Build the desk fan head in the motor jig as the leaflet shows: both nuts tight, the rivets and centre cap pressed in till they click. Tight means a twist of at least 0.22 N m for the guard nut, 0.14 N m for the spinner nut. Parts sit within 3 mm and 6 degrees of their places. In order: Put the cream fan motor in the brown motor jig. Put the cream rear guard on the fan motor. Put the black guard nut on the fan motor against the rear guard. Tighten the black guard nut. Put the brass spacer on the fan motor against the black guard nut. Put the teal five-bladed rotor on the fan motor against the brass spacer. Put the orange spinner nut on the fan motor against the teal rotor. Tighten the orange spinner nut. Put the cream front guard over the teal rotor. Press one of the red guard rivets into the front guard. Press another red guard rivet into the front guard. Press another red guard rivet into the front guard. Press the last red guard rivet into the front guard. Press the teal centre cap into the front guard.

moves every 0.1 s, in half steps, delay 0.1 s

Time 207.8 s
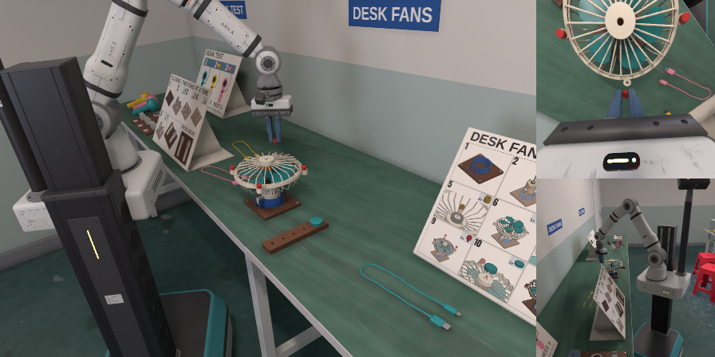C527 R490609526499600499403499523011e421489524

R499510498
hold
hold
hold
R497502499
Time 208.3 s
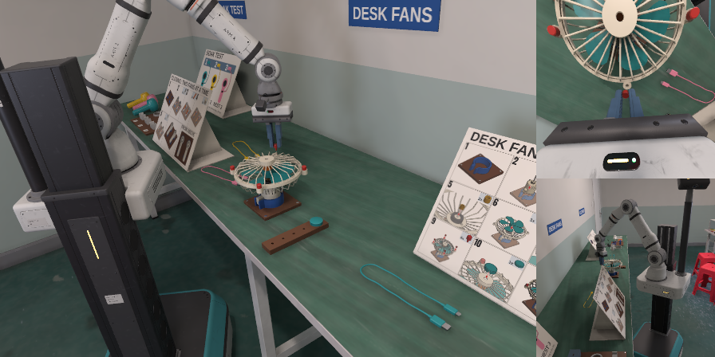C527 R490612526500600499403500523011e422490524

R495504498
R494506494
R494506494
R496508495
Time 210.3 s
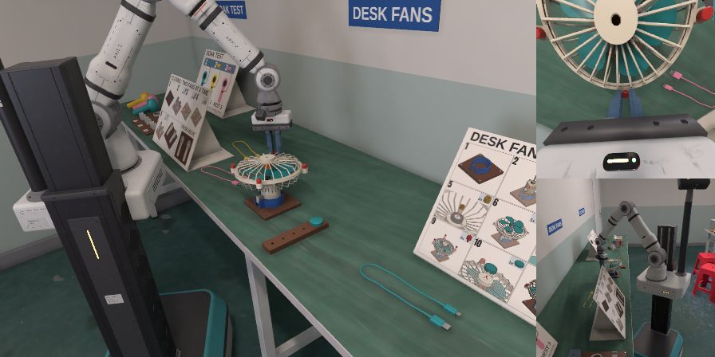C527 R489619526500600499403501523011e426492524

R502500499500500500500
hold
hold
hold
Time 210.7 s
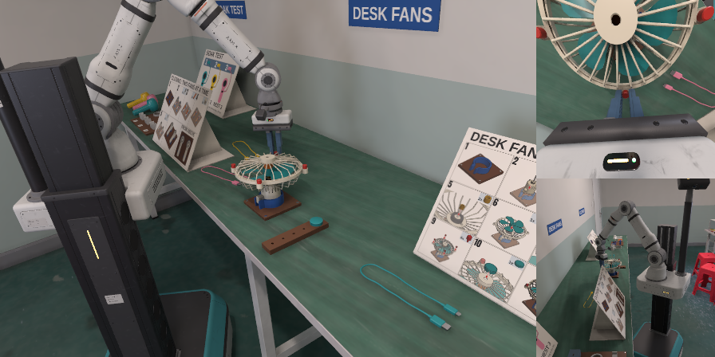C527 R489618526500600499403501523011e426492524

hold
R497498497
R495494493
R493492492
R493492492500500500514
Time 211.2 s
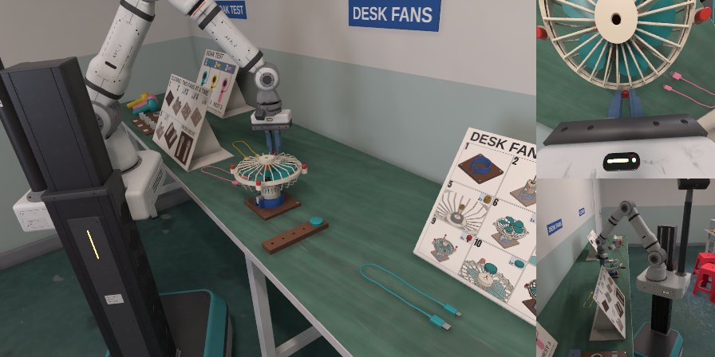C527 R489618525501600499403501523011e425491524

R494494494500500500513
hold
hold
hold
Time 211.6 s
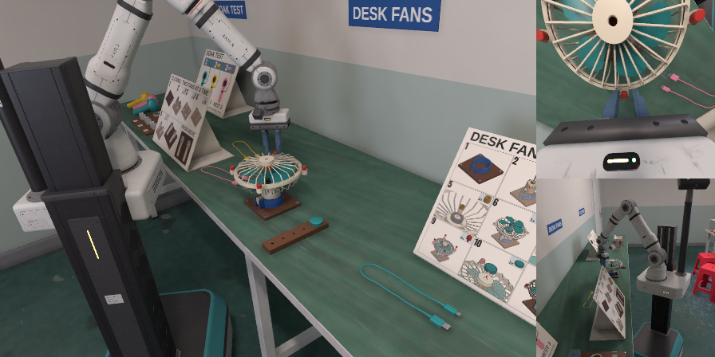C527 R488617524501600500403501523024e424490523

hold
hold
hold
R502474495500498500500
R505452485500496500505
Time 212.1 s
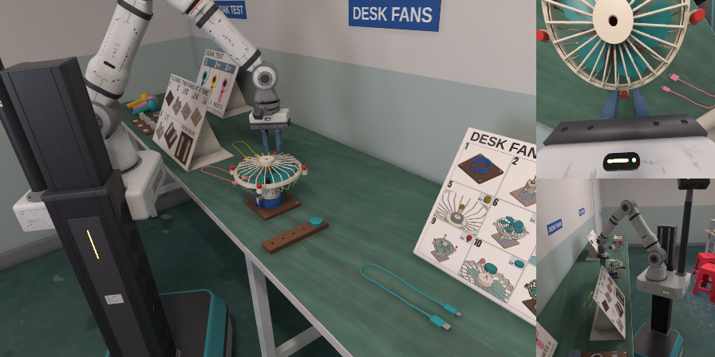C527 R488617524501600499403501523024e424490523

R516446460500492500500
R525464434500486500511
R537480413500480500500
R539490401500476500505
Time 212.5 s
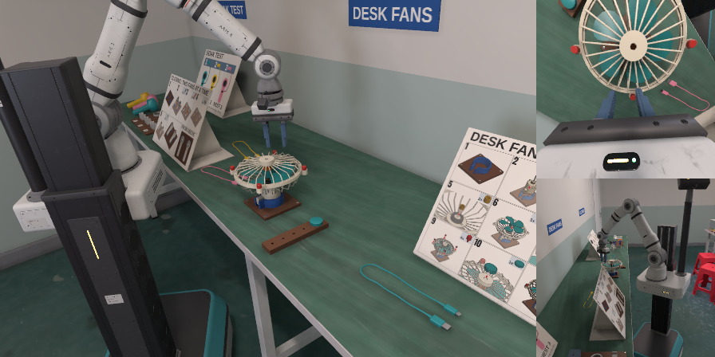C527 R492608515501600500401501515035e420488520

R540500399498476501500
R542510398498476501505
R540520399498476501500
R538528397500476500500
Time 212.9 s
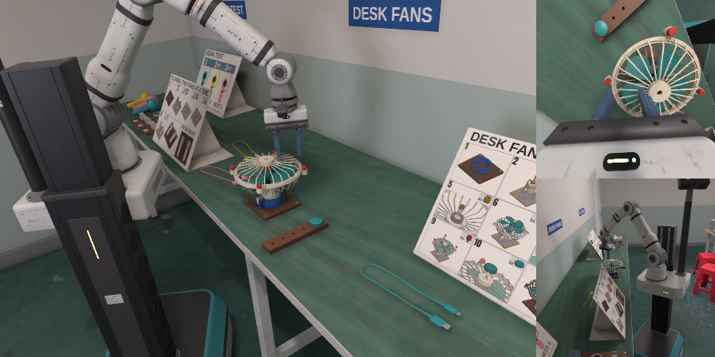C527 R500608495500600500400500499045e426493511

R537538402500476500500
R537548408500476500500
R534560418497476499500
R531570427497478499505
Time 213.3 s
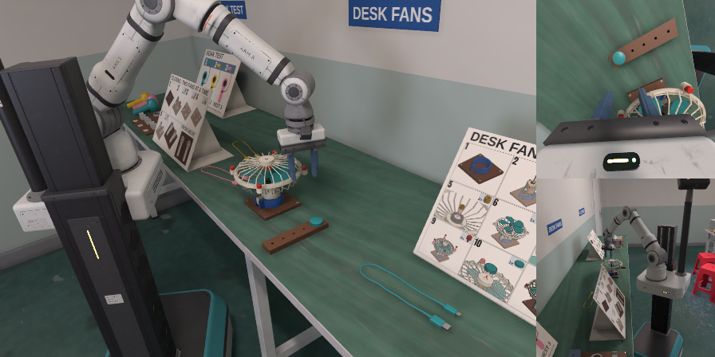C527 R508616475500600500402500482045e435503501

R523578445500484500500
R517578464500490500500
R509552484499494498500
hold
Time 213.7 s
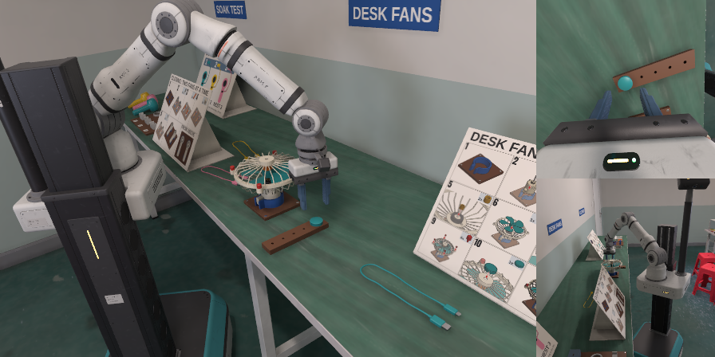C527 R512631465500600500404500472050e443515493

hold
hold
R500500500500500500503
hold
hold
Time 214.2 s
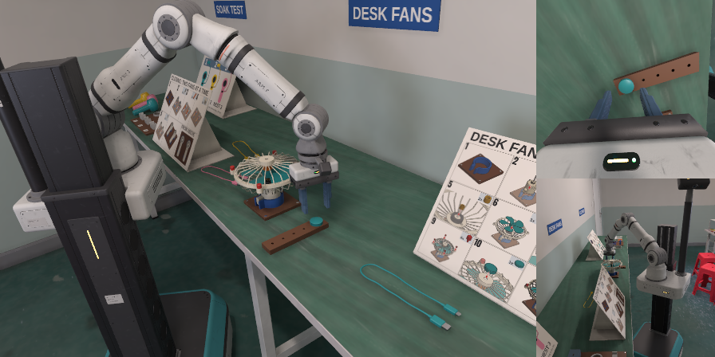C527 R512632465501600500404500471050e444516492

R497522503500500500495
R496542506
R496552506
R499542503500500500504
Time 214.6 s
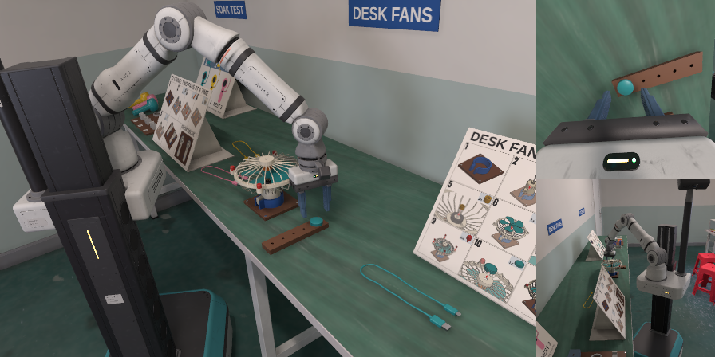C527 R512636465500600500404500471053e445518492

R500524500500500500514
R500510500
hold
R500500500500500500467
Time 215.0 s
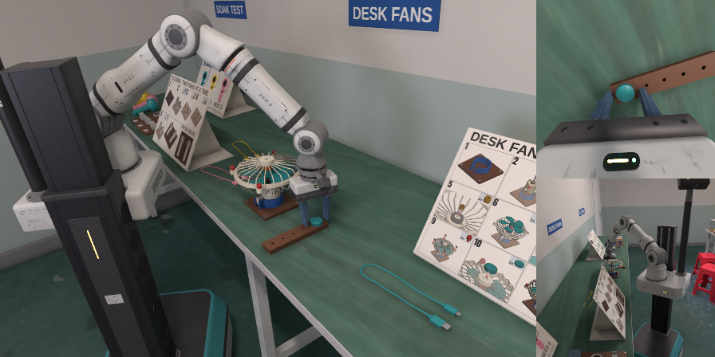C527 R512642466500600500404500471053e447522491

hold
hold
hold
hold
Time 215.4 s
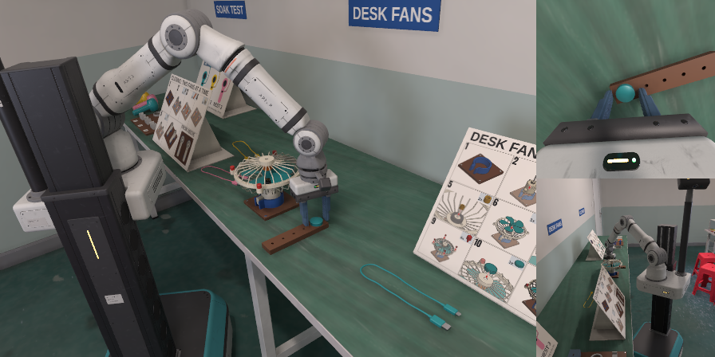C527 R512642466500600500404500471042e447522491

hold
hold
hold
R498468501
R494436502
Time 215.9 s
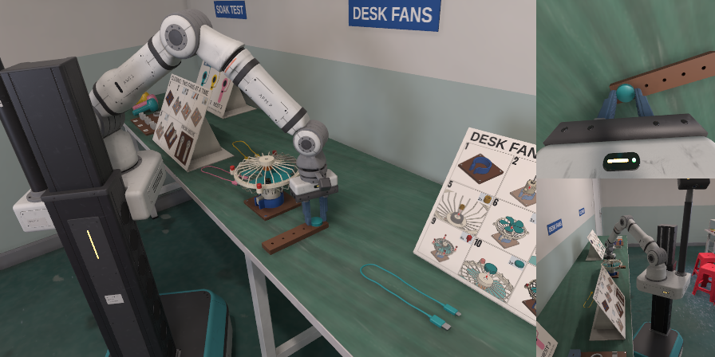C527 R512642466500600500404500471032e447522491

R486414515
R477416531
R467416546
R459416551
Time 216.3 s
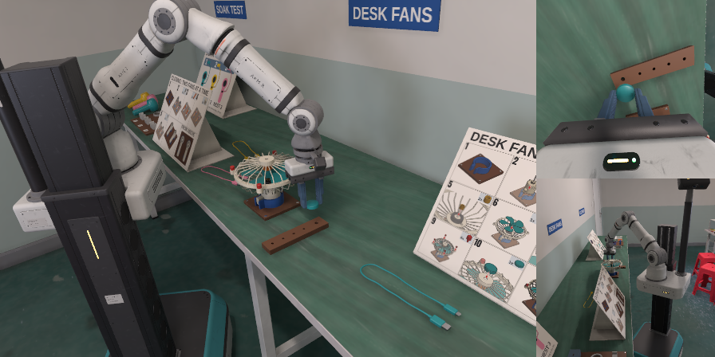C527 R509628468501600500404500471032e441512495

R452418555
R451426560
R446436564
R439446568
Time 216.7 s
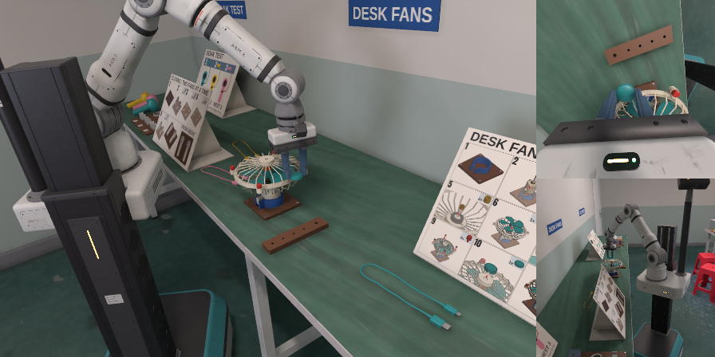C527 R500612479501600499404501471032e429497502

R437452573
R438460575
R450478562
R465498544
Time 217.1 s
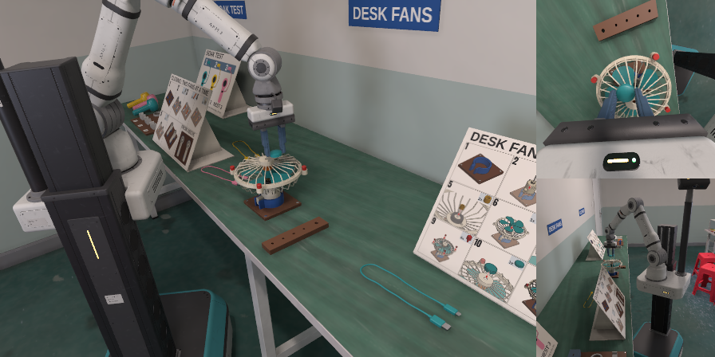C527 R488602493501600499404501471032e416486511

R483522523
R493534509
R497528503
hold
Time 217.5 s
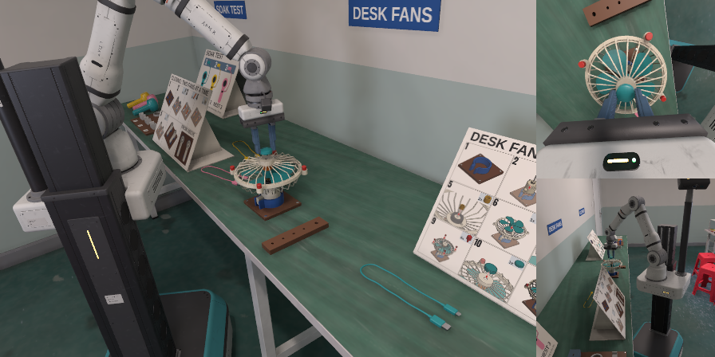C527 R483605499500600500404500471032e414485513

hold
hold
hold
R499502498
R497502499498500501500
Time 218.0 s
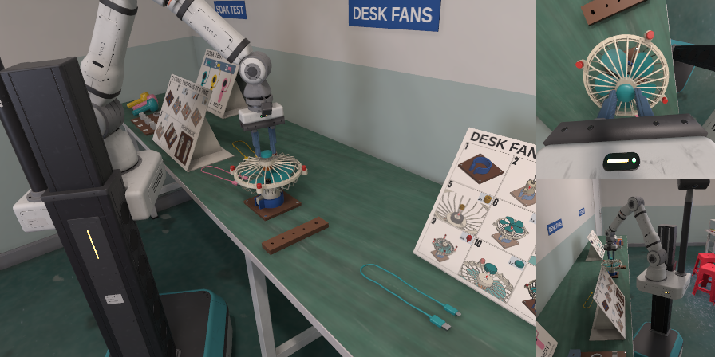C527 R483606500500600500404500471032e415485513

R497504499
R501504502
R500506500
R502506499
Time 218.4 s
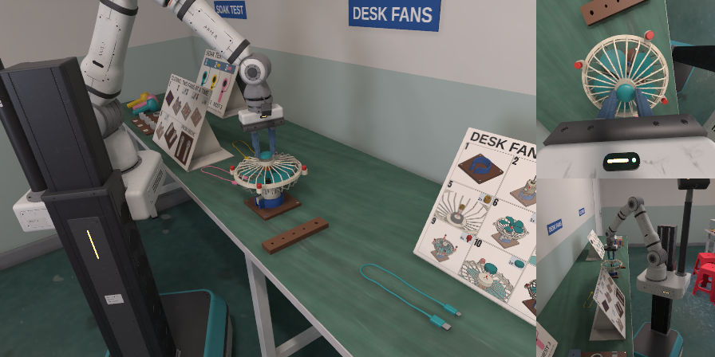C527 R483607499500600499404500471032e415486513

R499506498
R500508500
R498508501
R500508500
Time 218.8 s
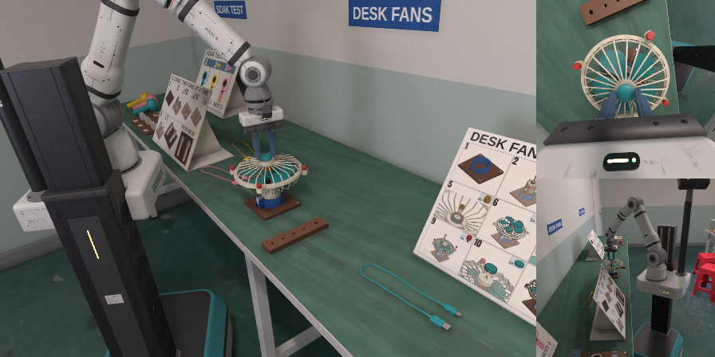C527 R483608499500600499404500471032e416486513

R500510500
R500512500
R501514502
R499516503
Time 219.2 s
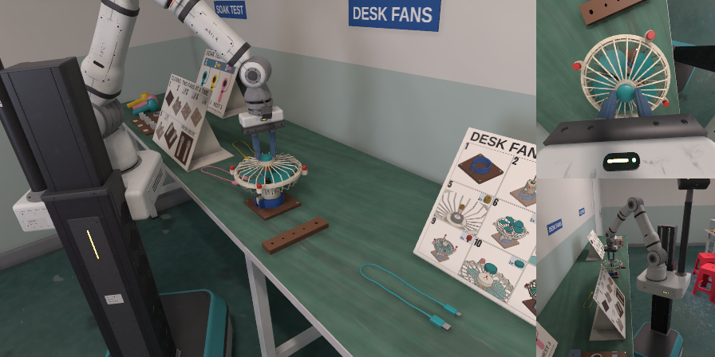C527 R483608499500600499404500471032e416486513

hold
hold
R500500500
hold
hold
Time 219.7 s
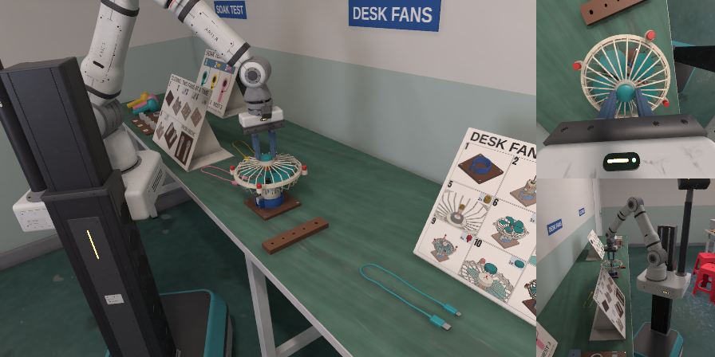C527 R483608499500600499404500471032e416486513

hold
hold
hold
R499500503
hold
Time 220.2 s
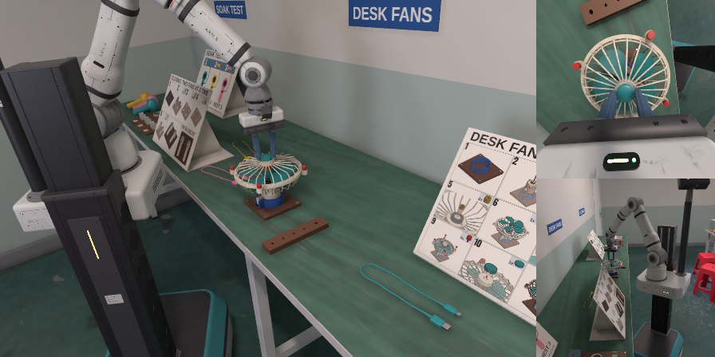C527 R483608499500600499404500471032e416486513

R497500503
R496500501500500500516
hold
R498500501
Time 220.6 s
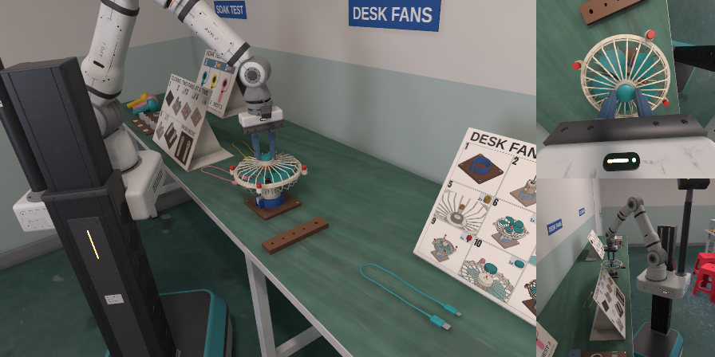C527 R483608500500600499404500471032e416486513

hold
hold
hold
hold
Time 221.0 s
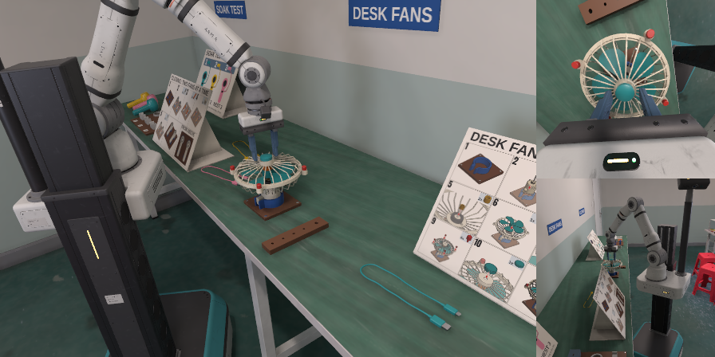C527 R482608500500600499404500471048e416486513

hold
R498468501500500500503
R496438499500500500515
R489414500
R481412500500500500520
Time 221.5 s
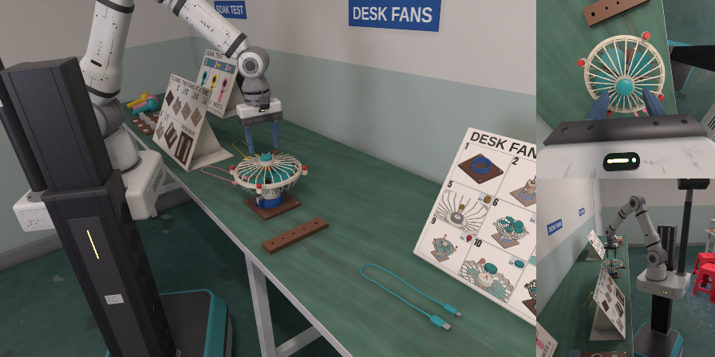C527 R482601500500600499404500471063e412484514

R478404504
R477404506
R483434506
hold
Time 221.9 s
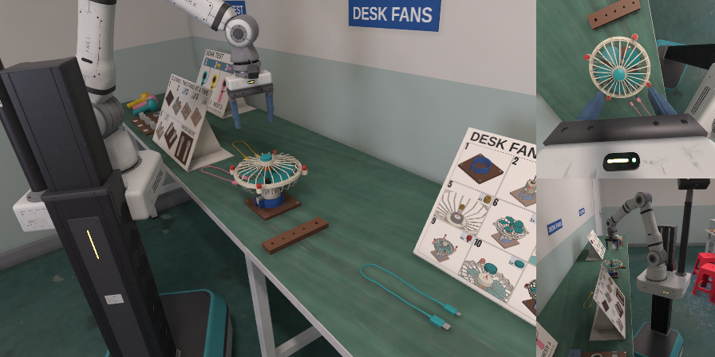C527 R478582500501600499404500471080e399478516

R500500500
hold
hold
hold
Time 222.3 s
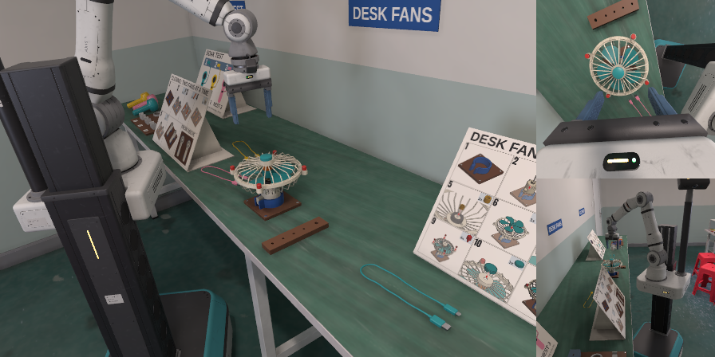C527 R477581500500600499404500471080e397477517

hold
hold
hold
hold
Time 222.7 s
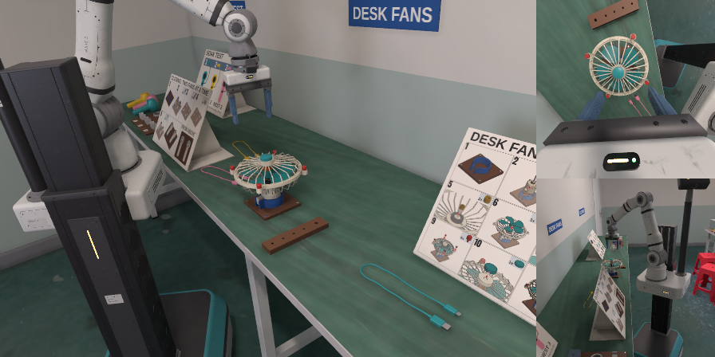C527 R477581500500600499404500471080e397478517

hold
hold
hold
hold
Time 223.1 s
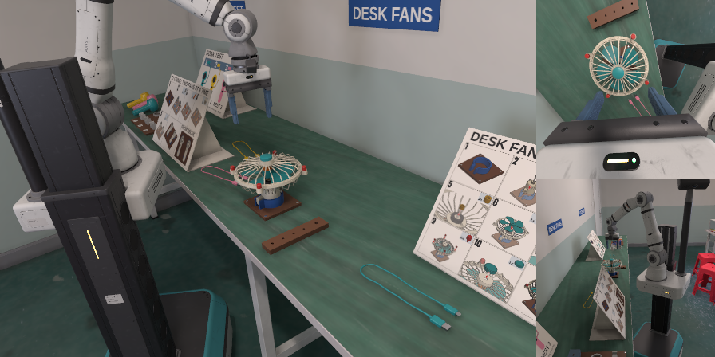C527 R477581500500600499404500471080e397478517

done
